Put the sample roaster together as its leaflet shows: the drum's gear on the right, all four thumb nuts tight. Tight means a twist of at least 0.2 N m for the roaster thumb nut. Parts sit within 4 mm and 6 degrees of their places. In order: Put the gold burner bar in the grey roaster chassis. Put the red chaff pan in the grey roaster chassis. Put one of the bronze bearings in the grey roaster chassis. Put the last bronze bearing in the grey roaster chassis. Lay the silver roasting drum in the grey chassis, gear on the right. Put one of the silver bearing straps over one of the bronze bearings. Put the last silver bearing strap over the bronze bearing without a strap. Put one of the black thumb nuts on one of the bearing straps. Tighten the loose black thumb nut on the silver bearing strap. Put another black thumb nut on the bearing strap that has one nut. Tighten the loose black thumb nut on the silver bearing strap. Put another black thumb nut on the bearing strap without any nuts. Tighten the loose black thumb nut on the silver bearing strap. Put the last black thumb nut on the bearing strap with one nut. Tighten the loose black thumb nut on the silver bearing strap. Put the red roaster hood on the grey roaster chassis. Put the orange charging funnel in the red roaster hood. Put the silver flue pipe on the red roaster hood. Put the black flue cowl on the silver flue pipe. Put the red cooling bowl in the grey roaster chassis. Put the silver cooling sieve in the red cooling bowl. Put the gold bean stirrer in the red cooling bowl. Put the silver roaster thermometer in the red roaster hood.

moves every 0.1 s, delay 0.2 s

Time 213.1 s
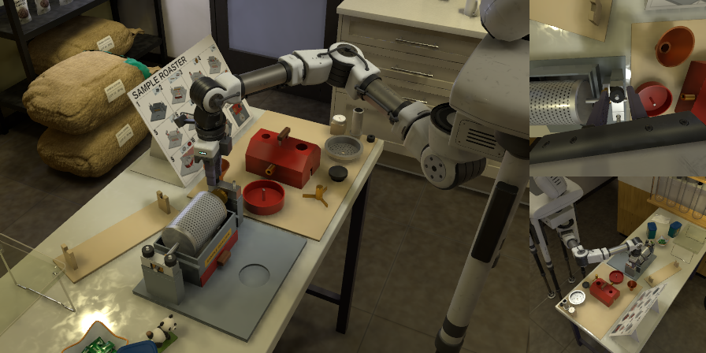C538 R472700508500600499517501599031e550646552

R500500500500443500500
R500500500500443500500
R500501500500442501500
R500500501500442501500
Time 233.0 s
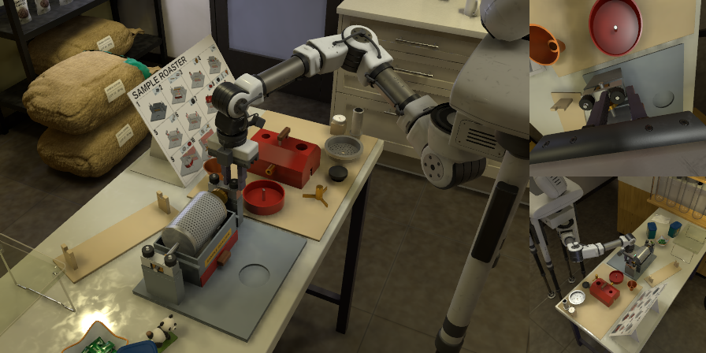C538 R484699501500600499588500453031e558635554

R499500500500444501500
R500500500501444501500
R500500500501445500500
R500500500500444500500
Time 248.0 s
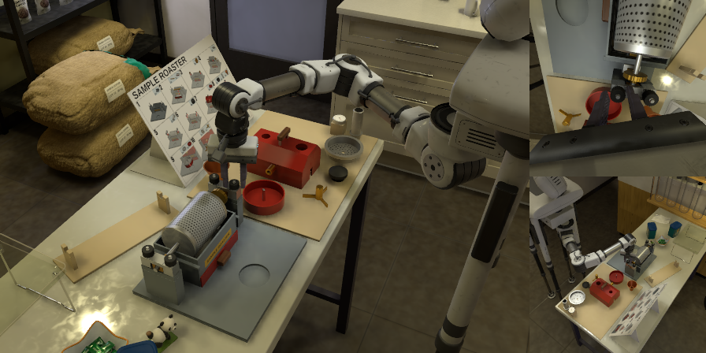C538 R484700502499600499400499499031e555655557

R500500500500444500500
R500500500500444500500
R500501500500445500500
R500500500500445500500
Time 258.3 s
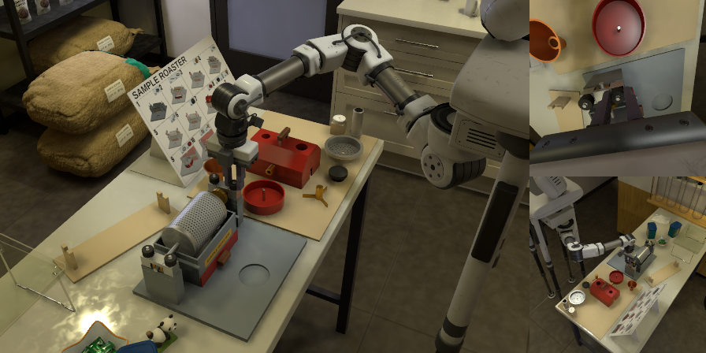C538 R484700502500600500588500453022e558635553

hold
hold
hold
R500494500
R501487501
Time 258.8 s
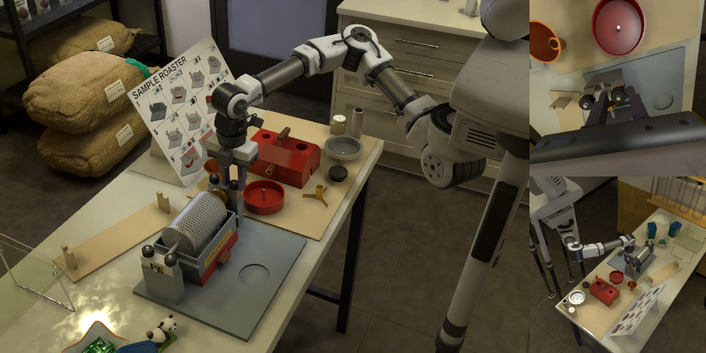C538 R484700502500600500588500452033e558635553

R506482509
R511480518500500500503
R517483532e529499516
R523488544e535515524
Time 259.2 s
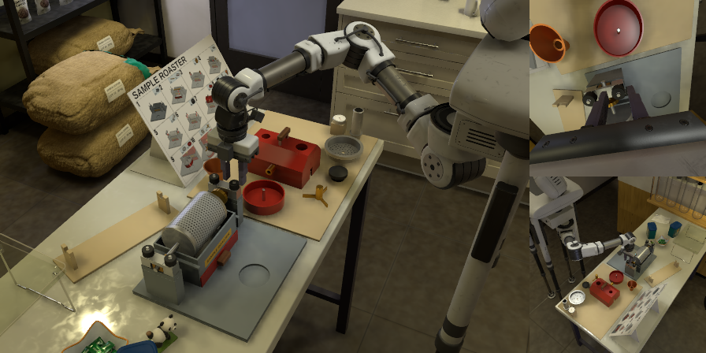C538 R485695503500600500588500452033e560632554

R526493550e539517524
R526495551e541510519
R526497552e542506515
R527500552e541507512
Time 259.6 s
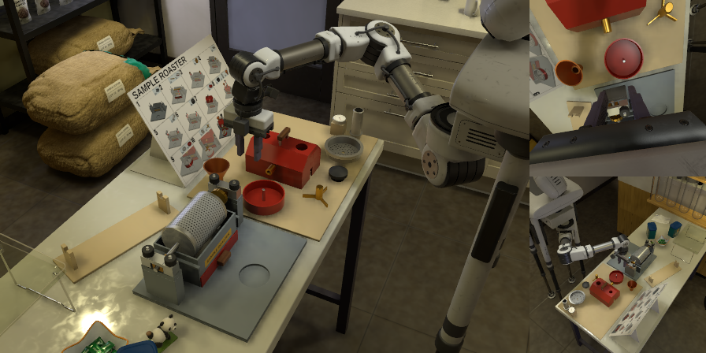C538 R494689521500600499588500452036e575636562

R528503551
R528505549
R525510544501501499500
R520514537
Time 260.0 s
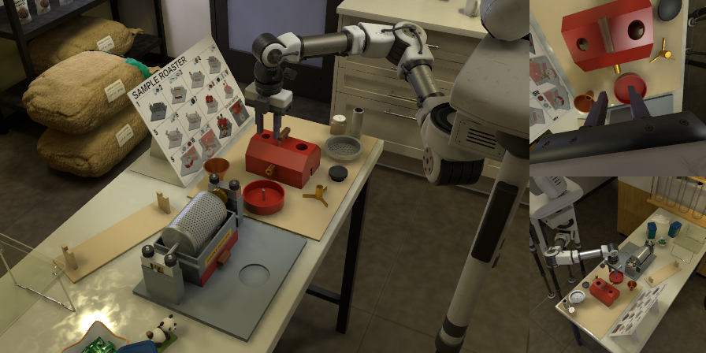C538 R506689543500600499588500452036e593639567

R512515523
R506513511
R502507503
hold
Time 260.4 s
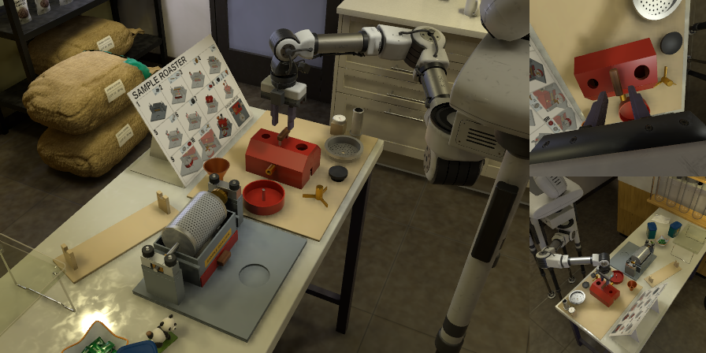C538 R515694559500600500587500451036e605643569

R500500500
hold
R500501500
R500504500
R499509500500500501500
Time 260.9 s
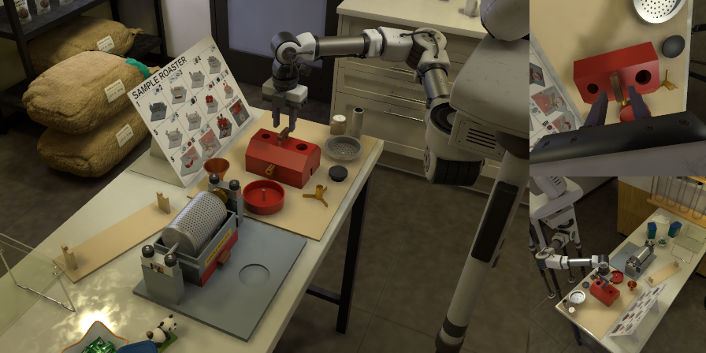C538 R516696559500600500587500451036e605643569

R499515500
R501518500
R501515500
R500511501
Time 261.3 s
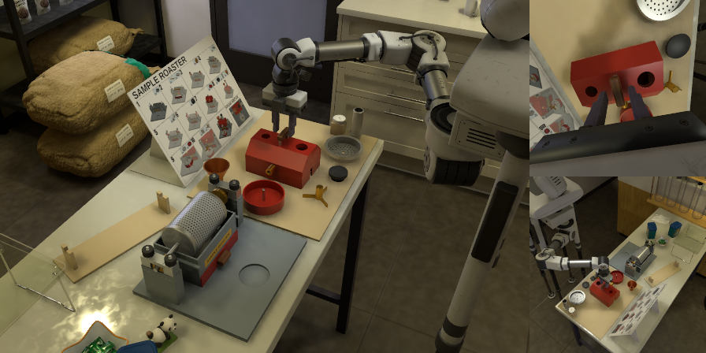C538 R516701559500600500587500451036e606645570

R500506501
R500502500
hold
R500500500500500500464
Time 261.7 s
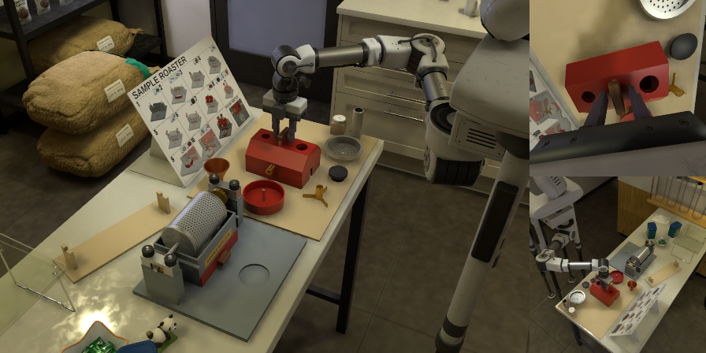C538 R516705560500600500587500451036e606648570

hold
hold
hold
hold
hold
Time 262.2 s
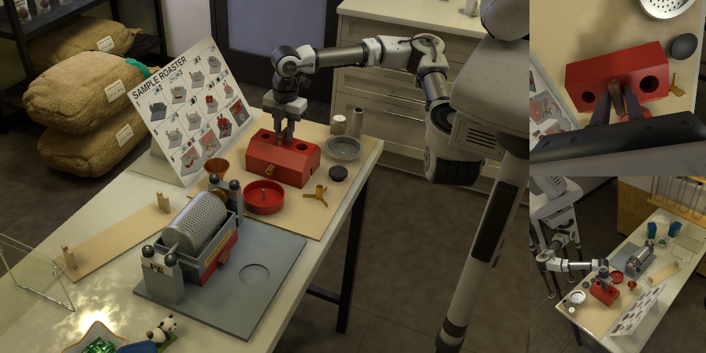C538 R516705560500600500587500451018e606648570

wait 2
R500493500
R500484500500499500500e499496499
R498469497500498500500e497488497
R496455492500496500500e494483496
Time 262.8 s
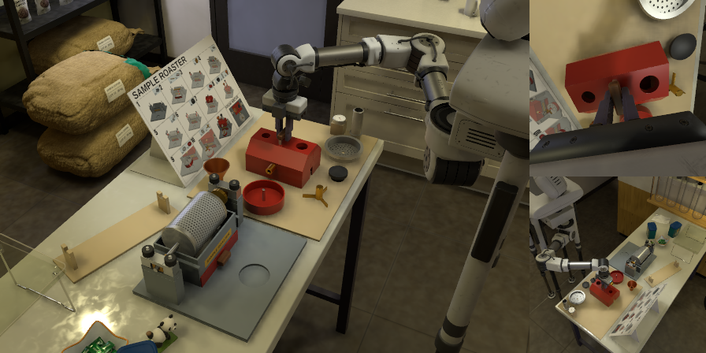C538 R516704560500600500588500452016e606647570

R491451485500492500500e488478494
R486455478500488501500e481479493
R483461471501484501500
R481466465501481500500
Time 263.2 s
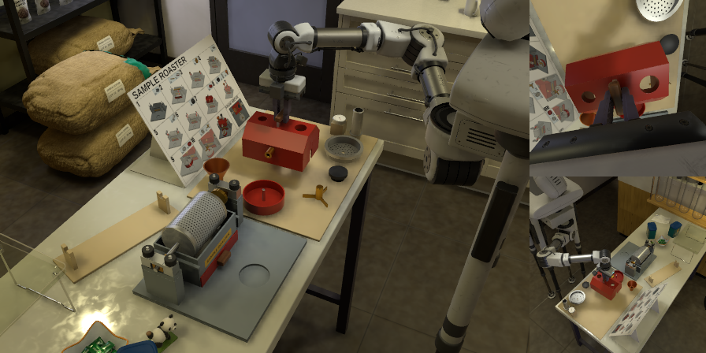C538 R513686555500600500592500460016e603641568

R478471461501479500500
R475473460500478501500
R473476459500477501500
R473478458501477501500
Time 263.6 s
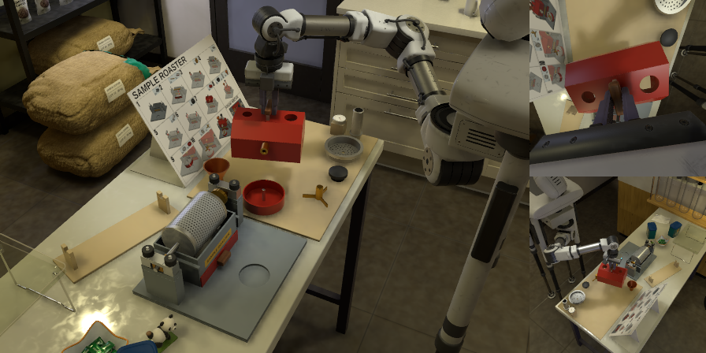C538 R504672540500600501599500489016e591633565

R474481455501477501500e460495484
R475483453500477501500
R474485454500476501500
R474486454500476501500
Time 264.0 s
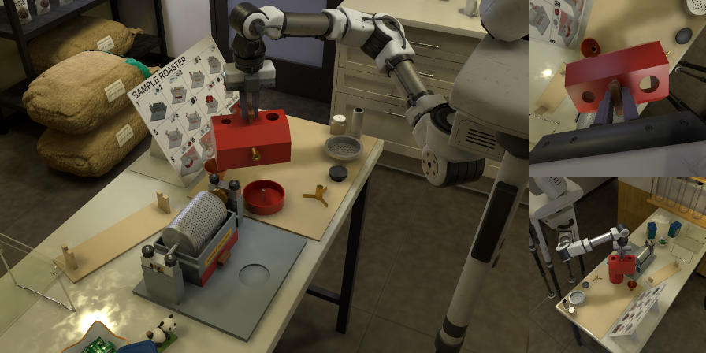C538 R492663521499600501597501524016e573630559

R475487454500476501500
R475489454500476501500
R473492454501476501500
R473496454501476501500
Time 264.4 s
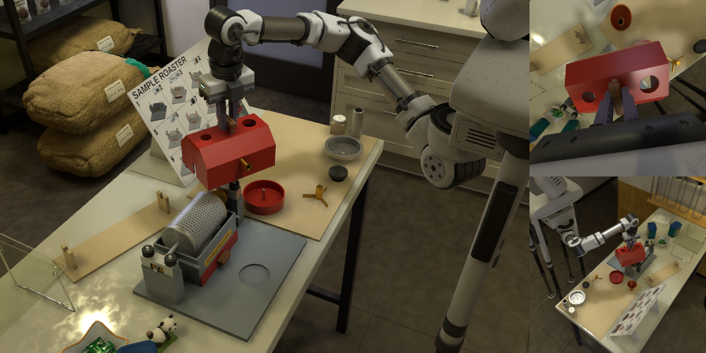C538 R480658501497600500581502558016e556628548

R474506456500477501500
R476517462500479501500
R483528472500485501500
R490535483499491500500e487522497
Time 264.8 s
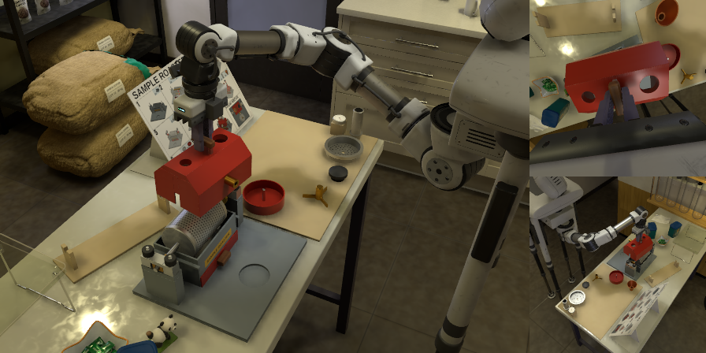C538 R468659481497600500556502583016e540628534

R496530493499496500500
R499520498
R500512500
R501507500
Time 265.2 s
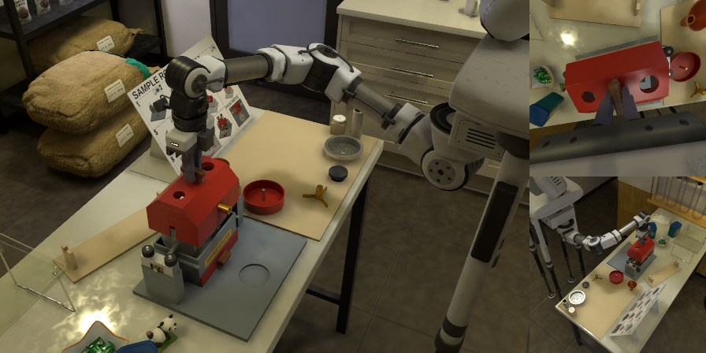C538 R464673475496600499545502589016e534636531

R501503500
hold
hold
hold
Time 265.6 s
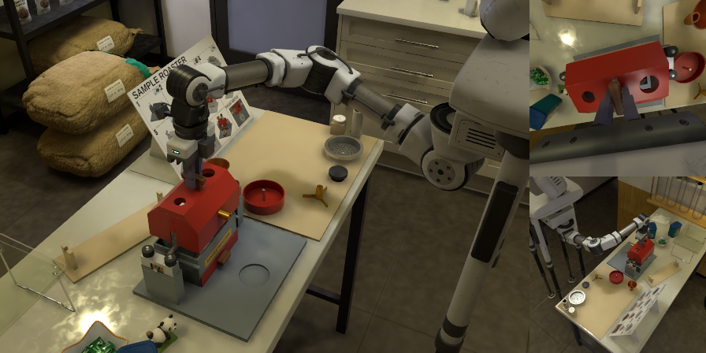C538 R464676474496600499545502589016e534638532

hold
R499502500
R499507500
R499509500
R499509501
R500507500
R500505500
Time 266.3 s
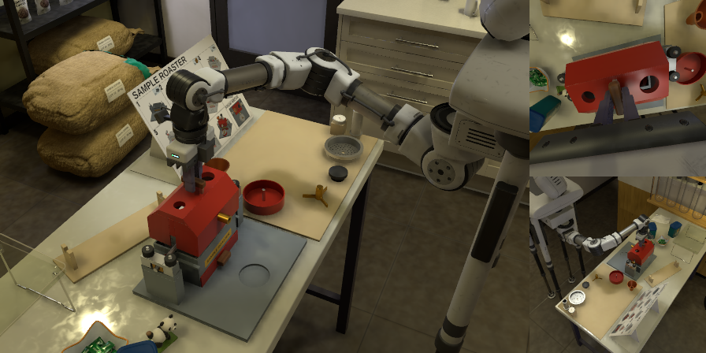C538 R464679475496600499545502589016e533640532

R500502500
R499500500
hold
R498498499
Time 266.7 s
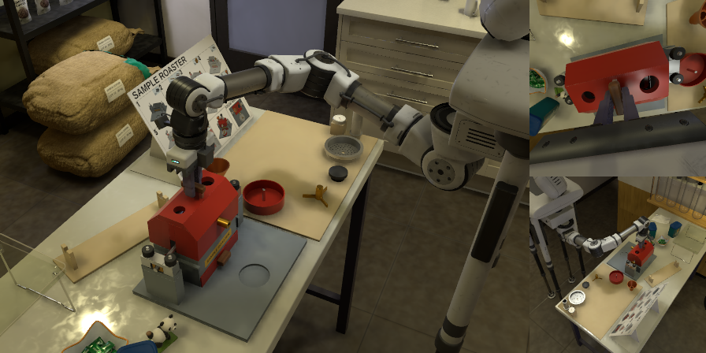C538 R463682475496600499545502589016e533641533

hold
R499499500
R499501500500500500500
R498502500501500499500
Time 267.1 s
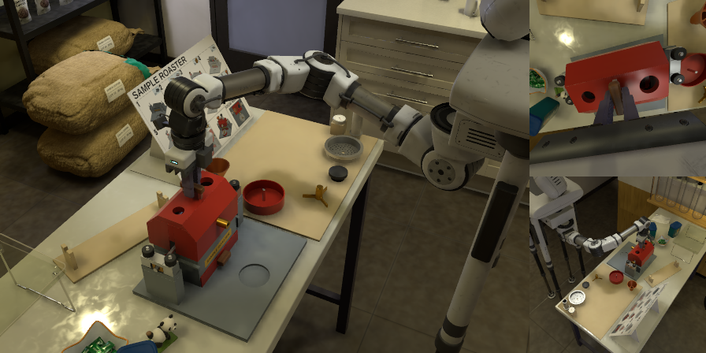C538 R463682474497600499545502589016e533641532

R498503500501500498500
R498503500
R499504500500500500500
R500504501
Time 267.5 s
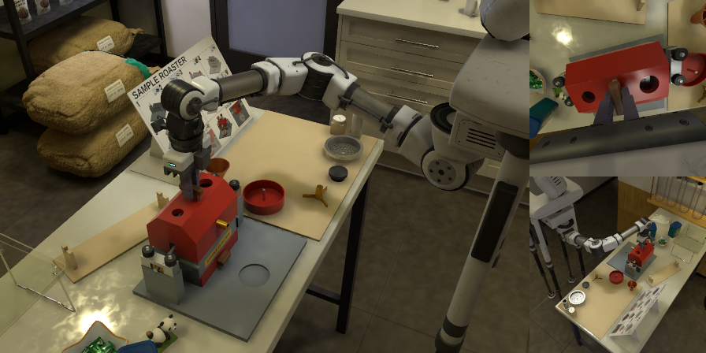C538 R462684474499600500545501589016e531642531

R501503501
hold
R500499500
hold
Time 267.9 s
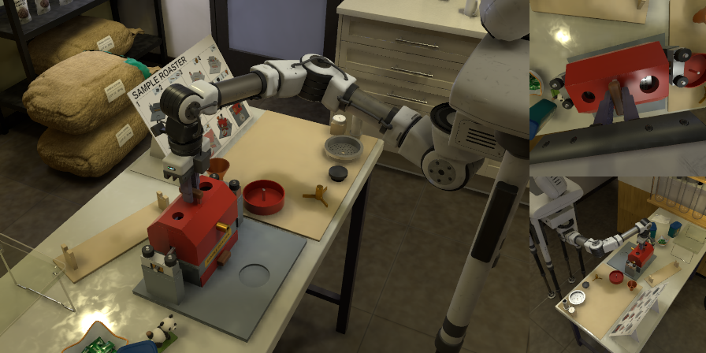C538 R462686474499600500545501589016e531643531

R500500500500500500518
hold
hold
hold
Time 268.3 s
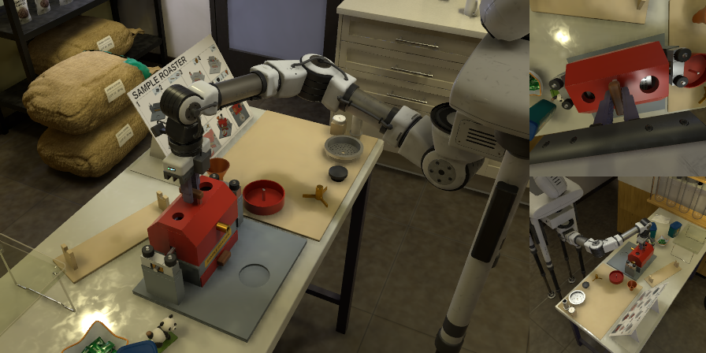C538 R462686474500600500545500589016e531643531

hold
hold
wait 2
R500493500
R500484500
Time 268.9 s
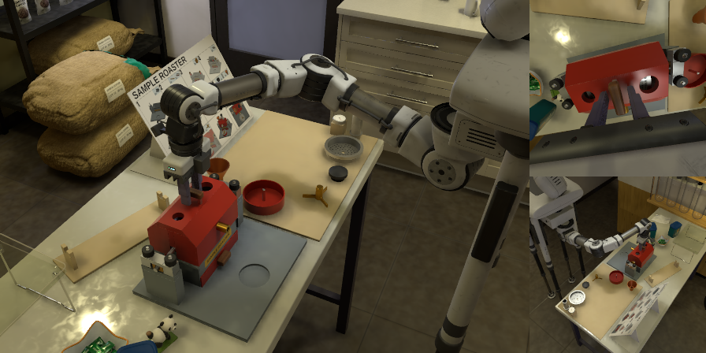C538 R462686475499600500545500589034e531643531

R500474501
R501469504500499500500
R502475516500495499500
R502486531500491500540
